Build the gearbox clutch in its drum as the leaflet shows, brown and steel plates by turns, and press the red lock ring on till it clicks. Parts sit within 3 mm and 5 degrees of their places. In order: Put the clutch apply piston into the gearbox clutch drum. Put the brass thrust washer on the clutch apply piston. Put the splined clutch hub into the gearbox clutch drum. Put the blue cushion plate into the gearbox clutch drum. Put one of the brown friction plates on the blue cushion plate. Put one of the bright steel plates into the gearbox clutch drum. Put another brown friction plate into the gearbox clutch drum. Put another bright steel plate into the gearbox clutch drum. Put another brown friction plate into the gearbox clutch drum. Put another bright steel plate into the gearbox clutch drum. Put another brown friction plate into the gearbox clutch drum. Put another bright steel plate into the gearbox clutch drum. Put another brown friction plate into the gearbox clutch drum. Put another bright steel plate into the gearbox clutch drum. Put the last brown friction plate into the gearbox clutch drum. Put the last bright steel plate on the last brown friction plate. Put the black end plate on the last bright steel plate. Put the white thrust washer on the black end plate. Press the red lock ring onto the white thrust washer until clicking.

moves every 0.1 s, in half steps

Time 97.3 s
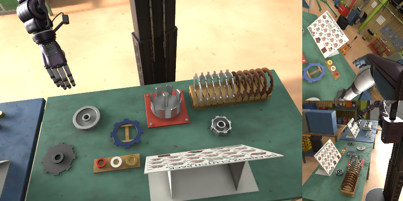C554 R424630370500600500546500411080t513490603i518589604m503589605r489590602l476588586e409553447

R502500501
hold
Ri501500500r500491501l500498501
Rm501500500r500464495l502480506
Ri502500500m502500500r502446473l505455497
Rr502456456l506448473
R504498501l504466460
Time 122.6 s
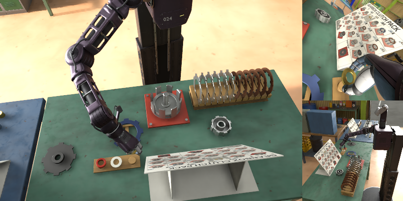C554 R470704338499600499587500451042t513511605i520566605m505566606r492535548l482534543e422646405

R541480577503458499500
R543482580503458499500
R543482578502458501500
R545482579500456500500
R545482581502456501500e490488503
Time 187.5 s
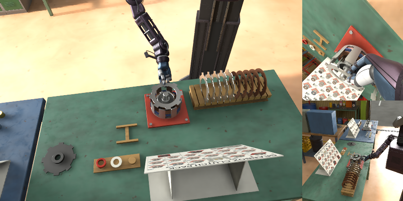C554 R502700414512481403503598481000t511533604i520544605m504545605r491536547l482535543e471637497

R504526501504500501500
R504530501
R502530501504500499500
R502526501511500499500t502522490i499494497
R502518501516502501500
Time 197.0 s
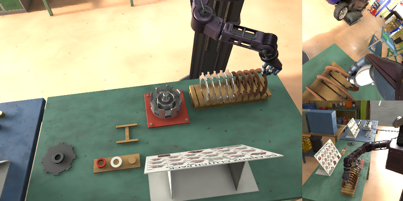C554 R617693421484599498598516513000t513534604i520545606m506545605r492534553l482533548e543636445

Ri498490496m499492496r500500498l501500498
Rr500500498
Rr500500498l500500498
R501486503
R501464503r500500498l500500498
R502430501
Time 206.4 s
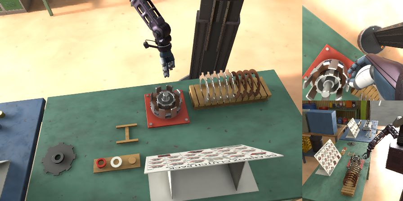C554 R506694424509556418514581557011t512528604i520551605m506551605r491534555l481533549e470609487

R542484489525528483500e509520480
R542482489525528483500e510518478
R539482490525528483500e513512475
R539482490525528483500
R540484488525528483500
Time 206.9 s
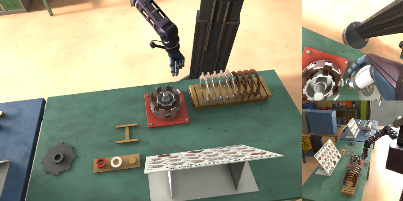C554 R515691422500572430540564566011t512528604i520551605m506551605r491534555l481533549e473612481

R542484489525528483500
R540482488524528485500
R539482490524528485500
R537482489525528483500
R539484490525528483500
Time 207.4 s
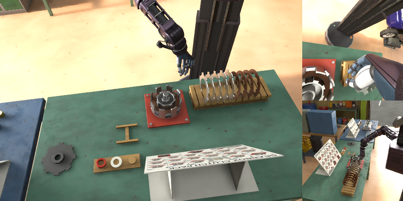C554 R524687419496585448563543565011t512528604i520551605m506551605r491534555l481533549e478612473

R540484488525530483500
R537484489525530483500
R538484488525528483500
R537484489525528483500
R539484490524528485500
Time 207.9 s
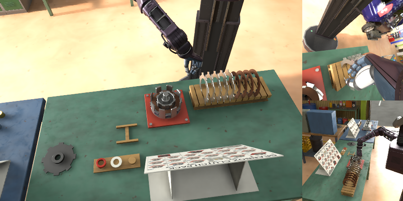C554 R533684417499595468582519553011t512528604i520551605m506551605r491534555l481533549e483614467

R539484490524528485500
R537484489524528485500e520502479
R537484489525528483500e516504484
R537484489523528482500e516504484
R537486491523528482500e513514487
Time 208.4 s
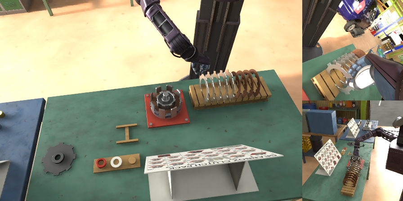C554 R542680415507599488594498534011t512528604i520551605m506551605r491534555l481533549e487615463

R535484489524530485500e511510491
R535490491524528485500e511518491
R525504494516520489500e508516494
R516520497509512492500e509520492
R508518501
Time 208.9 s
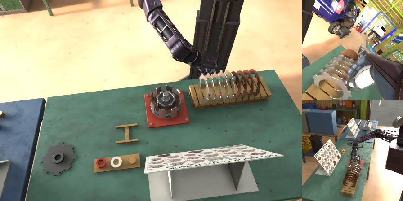C554 R549680413516599502598483513011t512528604i520551605m506551605r491534555l481533549e490619460

R504508501
R503502503500500500500
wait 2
R502498501
R502500501
R502514501
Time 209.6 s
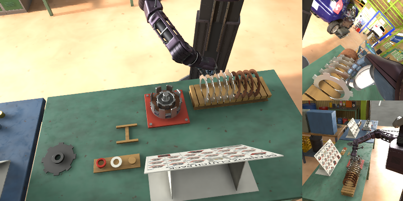C554 R549681413517598502598483513011t512528604i520551605m506551605r491534555l481533549e491619460

R502530501
R503540499
R502544501
R504536501
R503526503t500505500i500496500m500494500l501499501
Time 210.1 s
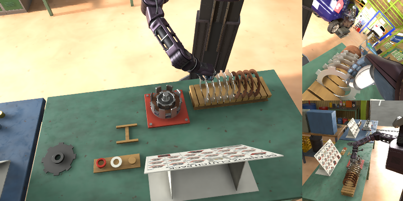C554 R549690412517598503598483513011t512528604i520551605m506551605r491534555l481533549e492625460

R504514501
R502506501i500495500m500494500
Rt500504500i500495500m500494499
Rt500499500i500495500
Rt500501500i500497500m499498499
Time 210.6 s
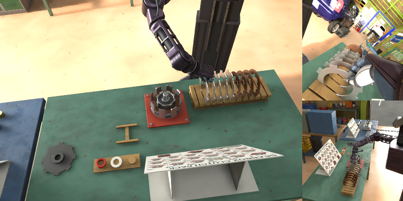C554 R550692412517598502598483513001t512531605i520545606m506544606r491534555l482533550e493627459

Rt501509497i499497499m499496498r500500499l500500499
Rt502518493i498495497m499494496r500500497l500500498
Rt503522490i498493496m499491495l501500498
Ri498492496l501501498
Rt502519492i498491496m499489495r500500498l501501498
Rm500489494r500500498
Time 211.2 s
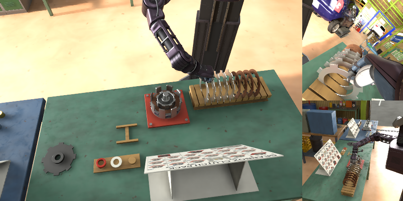C554 R549692412517599502598483513000t512534604i519545605m505544606r491534552l482533547e493627459

Rr500500498l500500498
hold
R503498503r500500498l500500498
hold
hold
Rr500501498l500501499
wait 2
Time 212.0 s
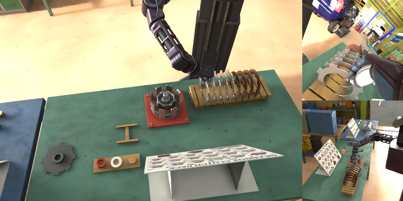C554 R550692413517599502598483513000t513534604i519544605m507544605r492535548l482534544e493627460

R504476501e496480499
R504448501
R502414501
R501390503e480438510
R503378503e483430507
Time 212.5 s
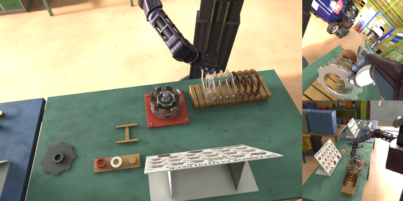C554 R550675412517599502598483513000t513534604i519544605m507544605r492535548l482534544e490618460

R504376501i499492497m497489494r500501499l500501499e489432509
R504378501e493438508
R502384501499498502500e497440508
R495418503497492509500
R490456503496484518500
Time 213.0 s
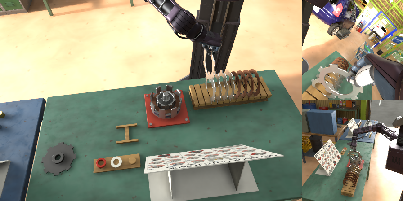C554 R549650413513599501598487516000t513534604i519544605m507544605r492535547l481535543e489602462

R484490503494478525500
R482506502492476529500
R480514504492474531500
R480516504489474532500
R480516504487474532500e518476491
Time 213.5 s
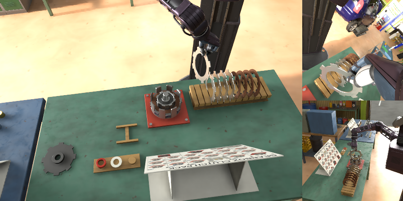C554 R543652413489599494592513536000t513533604i519544605m507543605r492535547l481535543e493598460

R479516506487474532500e516468497
R479516506485474531500e518462498
R479514506484474528500e513468500
R478514507482474528500t502520491i499493497m497489494r500501500e508474503
R478516507482474528500
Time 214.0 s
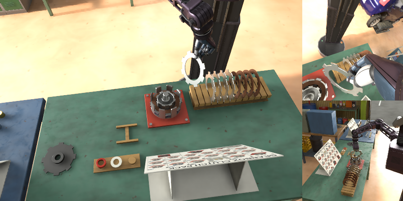C554 R536657413468592476576540552000t513533604i520544605m505543605r492536547l481535543e496590459

R477518507480474527500
R477518507478474526500i498494497m500491495
R478516507479476525500
R478516507477476524500
R477516507477474524500t500521491i499493497m497490494
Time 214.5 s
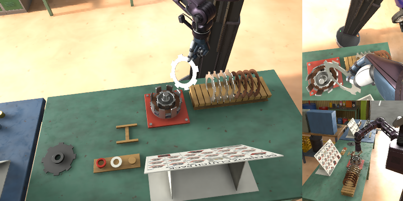C554 R529661413458577453553564556000t514533604i520545605m507543605r492536547l481535543e495587461

R477518507475474523500
R477518507476474521500e478508514
R474520508475474519500m501492496e471520518
R474522508473474518500e464534519
R473524506471474518500e463536521
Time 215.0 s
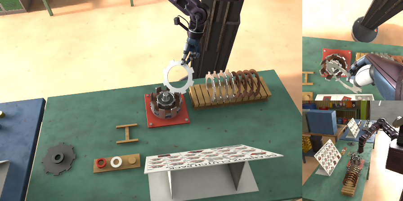C554 R522666414459557429528582549000t514533604i521545605m504543605r492536547l481535543e490590465

R475526506470474515500e463542523
R475530506470474513500e453552533
R475530506469474511500e450562540
R471530505467474510500e450570548
R471530505467472510500t499520491m500490495e452570555
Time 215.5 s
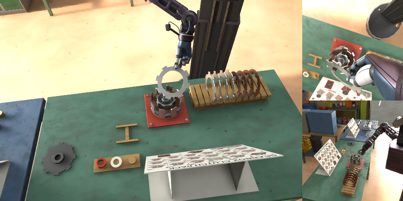C554 R515673414473533409511595531000t514533604i521545605m505544605r492536547l481535543e479603473

R471532505467474510500e454572561
R473532506466474507500
R473532504466474507500e464560568
R472530503466472506500i498494498m497489494e472558571
R469532504465474503500
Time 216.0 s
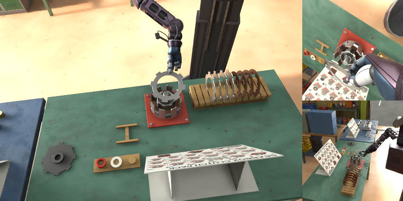C554 R509680414493505400502600505000t514533605i521545605m508544606r492536547l481535543e470619488

R469532504465474503500
R470534502466474501500
R474546502470476500500
R480558502477480501500
R489564502487488502500
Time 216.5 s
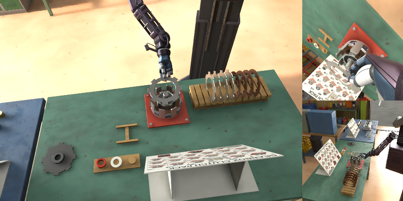C554 R503691414512481402503598481000t514533605i521545605m507544606r492536547l481535543e468630499

R497562501
R502540501
hold
R502500501
hold
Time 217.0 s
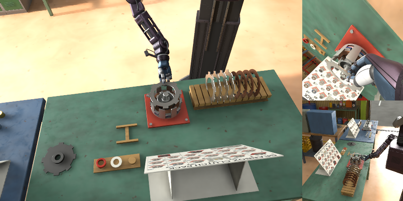C554 R502698415513481403502598481000t514533605i521545605m507544606r492536547l481535543e470636498

hold
R503498499499498502500
R503500499498494506500
R502502501499490510500
R501502503500490513500t499521490m497488493
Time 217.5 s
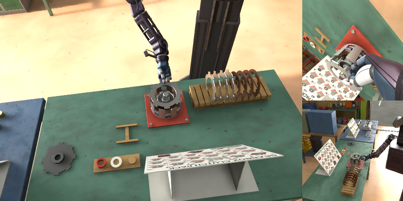C554 R503698415518481403499598481000t514533605i521545605m507544606r492536547l481535543e470636498

R501500503501490511500
R502500501500492506500
R504500501499496504500m502491495
Rm503493496
hold
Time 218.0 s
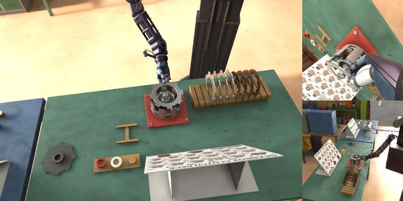C554 R503699415523482404495598481000t512534604i521545605m507545606r492536547l481535543e470635498

Rm498489494
hold
R502498501499502497500
R506500502498504493500m503490495
R508500501497508490500
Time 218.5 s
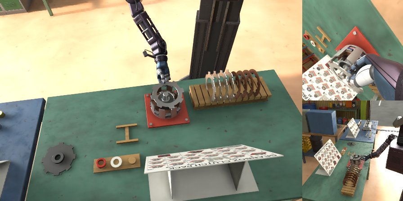C554 R502699415521481404497598480000t512534604i521545605m505545605r492536547l481535543e470635498

R504498499495510490500
R502498501494508492500
hold
hold
hold
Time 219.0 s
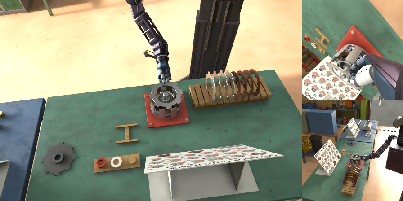C554 R502699415515478404501598478000t512534604i521545605m508544605r492536547l481535543e470637498

Rm496488494
R503498499
R503502499
R503508499498502499500
R503516499500502500500
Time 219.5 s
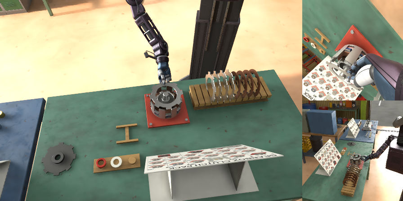C554 R502700415515478404501597478000t512534604i521545605m508544605r492536547l481535543e471638498

R503522499502502501500
R500528500t502521491e509510486
R498530499504500499500
R498522499512500502500
R498516499522500503500
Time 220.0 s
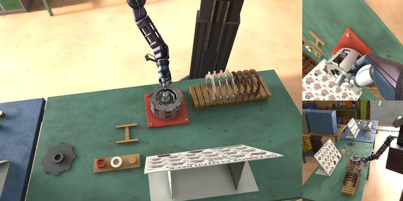C554 R503706415514484402500599484000t512533604i520544605m507543605r492536547l481535543e473640495

R498510499530502504500
R499506497534502505500t502522490m497490494
R501504498536500506500
R501502498536500506500
R501502498530500504500e502458469
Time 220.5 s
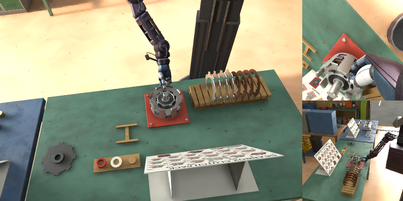C554 R502708414514512402496599512000t512533604i520544605m507544605r492536547l481535543e472631489

R501500498524500504500
R500500500
hold
hold
hold
R499500502502500501500t501511496i499497499m498494497e498504506
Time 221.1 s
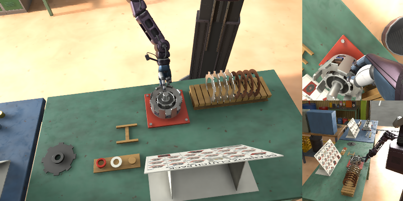C554 R502709414514520403495598520000t513534604i520545605m507544606r492536547l481535543e473626485

Rt501500500i500500499m500499500e497506509
Rt500498500i500502500m500502500
R499500504t500496500i500504500m501503500
R499500508m500503499
R499502516
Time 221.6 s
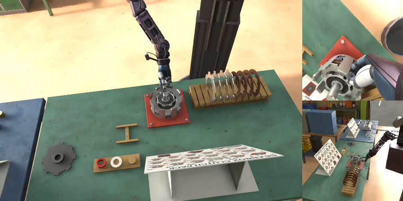C554 R502709415514521403495598520004t513530604i520547605m508546605r492536547l481535543e472627486

R497502527t500501500m500503500
R497498533t500501500e487504533
R497482533508500503500i501501500e486488529
R499466529518500504500e485460518
R500448519526500505500i500499500m500501500r500500501l500500501e490442503
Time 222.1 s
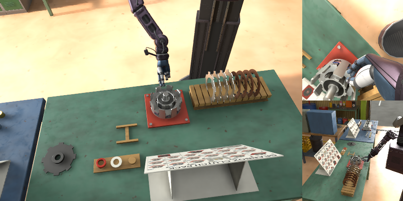C554 R501706422513526404494596526006t513531604i521550605m508549606r492536547l481535543e469624492

R502440513532502505500m499501500r500498503l500498502e495436496
R501446509530502504500t500499500i499499500m498500500r500499503l501497503e497444495
R504462508522500503500r500498505l500499503e499460496
R503480505512498502500r500500503l500500502
R502490501r500500503l500500501
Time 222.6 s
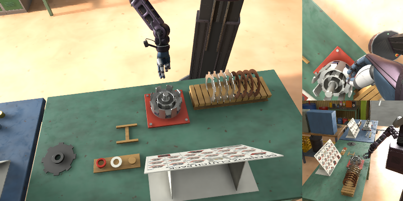C554 R501696425512545411491589544006t513530604i520549605m506549606r492534552l481533546e468613491

Rr500500502l501500501
Rl501500501
Rr500500502l500500501
Rl500500501
R506498502501502498500t500498500i500502500m500502500r500500501l500500501
R521494501503508497500l500500501e503504497
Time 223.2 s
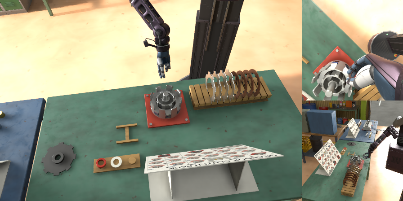C554 R501696425511546412492589545008t513529604i520549605m506550606r492534555l482533548e468612491

R539486498508514494500i500502500l500500501e503508491
R562478498513522492500l500500501e511512474
R582470496517530487500e519508458
R594466496518532485500e529498440
R596466497518534485500
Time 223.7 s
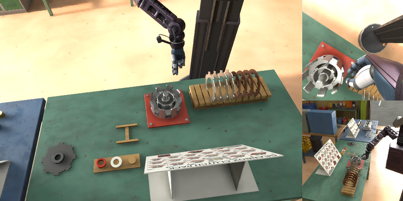C554 R518690424498556417512583555010t512528604i520551605m506551606r492534555l482533549e472614483

R594466496520534486500l501500501
R592464495520534486500
R592466495520534486500
R592468495518534485500
R592472495518534485500
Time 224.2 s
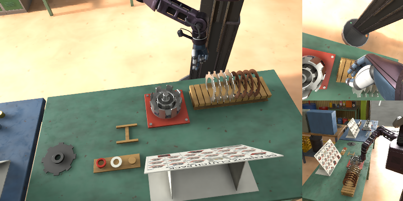C554 R540682423483569430539570560010t513528604i520551605m506551606r492534555l483533550e484611466

R592474495518534483500
R592480495520534484500e559494450
R592486495520534486500
R592490495518534485500
R592492495518534485500
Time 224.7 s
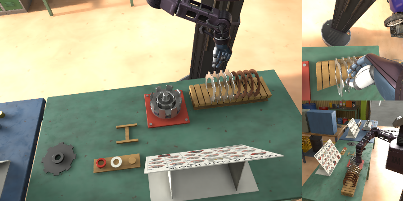C554 R562679422474582449564554555010t513528604i520551605m506551606r492534555l483533550e500611453

R590494495518534483500
R590494497518532483500
R590494497518534485500
R590494495518534485500e561512476
R592494495518534485500e562512479
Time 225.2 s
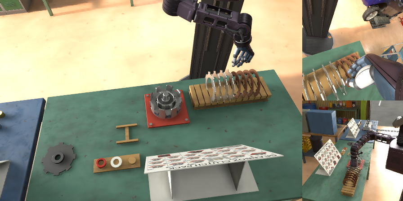C554 R583678422474592471584536541010t513528604i520551605m506551606r492534555l483533550e515615446

R590496495518534483500e563516481
R588496496518534485500
R588496496518534485500
R588498496518532485500
R580502495516530484500
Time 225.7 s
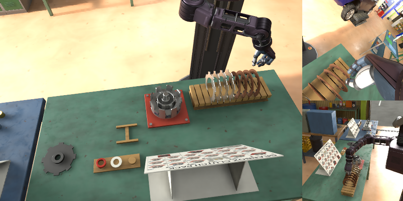C554 R605677421481598493596520519010t513528604i520551605m506551606r492534555l483533550e530620442

R553516499510520489500
R527528501504510495500
R508524503
hold
hold
R500500500500500500500
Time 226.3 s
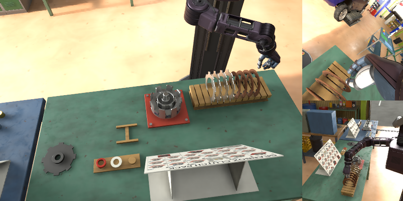C554 R610681421484599498598516513010t513528604i520551605m506551606r492534555l483533550e535624442

hold
hold
R500514500
R498530499
R496542499e503522503
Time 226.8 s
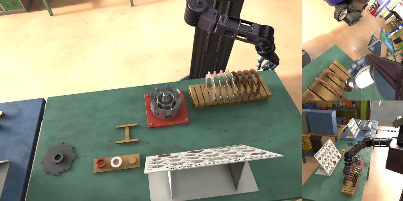C554 R610684420484599498598516513010t513528604i520551605m506551606r492534555l483533550e535626443

R497546501e503520503
R499538502
R501526503t500504500i500495500m500494499
R501514503
R501508503t500504500i500495500m500494500
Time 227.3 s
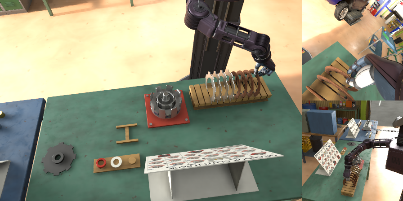C554 R609692420484599498598516513004t513530604i520548605m506547605r492534555l483533550e536630443

Rt500504500i500495500m499495500
Rt500504500i500495500
Rt501506498i499497499m499498499
Rt502514494i498495497m500495496r500500498l500500498
R502500501t502520491i497493496m500493495
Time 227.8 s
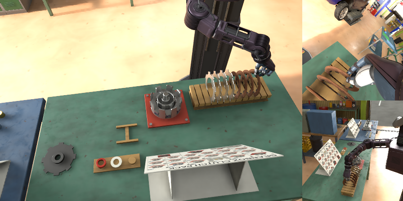C554 R609693420484599498598516513000t513532604i520544606m505544605r492534555l483533550e536631443

Rt502518492i498492496r500500497l500500498
Ri498490496m499491496l500500498
Rr500500498
Rt502517493i498491496r500500498l500500498
R501486503
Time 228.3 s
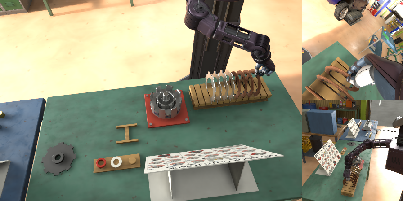C554 R610693420484599498598516513000t513533604i521544605m506544605r492534551l482533546e536631443

R501464503r500500498l500500498
R501434503
R501404503t502518492r500500498l500501498
R502382501e490432492
R501376503e494426494
